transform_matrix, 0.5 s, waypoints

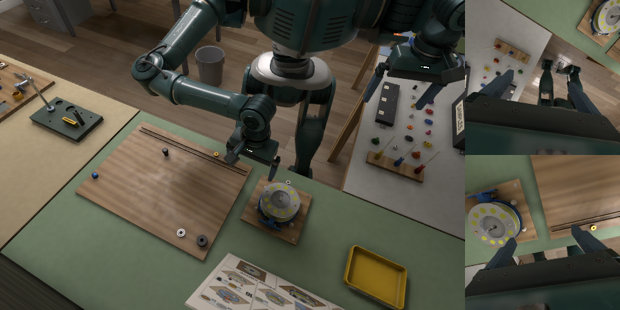R 417 -84 93, 1 1 -100, -28 -96 -1, 110. L 279 221 276, 0 0 -100, 0 -100 0, 110. Base. Camera 802 -73 681, -58 -10 -81, -19 98 2
right matrix: 0.960 -0.280 0.007 0.417 -0.280 -0.960 0.006 -0.084 0.005 -0.007 -1.000 0.093; gripper: 0.110
left matrix: 1.000 0.000 0.000 0.279 0.000 -1.000 -0.001 0.221 0.000 0.001 -1.000 0.276; gripper: 0.110
base: 0.000 0.000 0.000

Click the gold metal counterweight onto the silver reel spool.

right matrix: 0.966 -0.260 -0.005 0.340 -0.260 -0.966 -0.003 -0.202 -0.004 0.004 -1.000 0.053
left matrix: 1.000 0.001 0.001 0.279 0.001 -1.000 0.000 0.222 0.001 0.000 -1.000 0.276
